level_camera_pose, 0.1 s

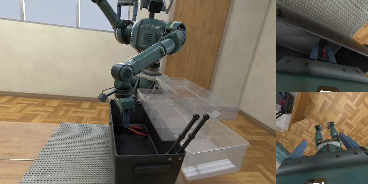R -80 -103 1052, 0 100 0, -77 0 63, 110. L -14 324 616, 15 99 5, -37 0 93, 23. Camera 401, 3 29 96, 99 -11 0
R480474513500600500423500563110 L496581404515599505463500593023

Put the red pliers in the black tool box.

L496582404513599505464500593000
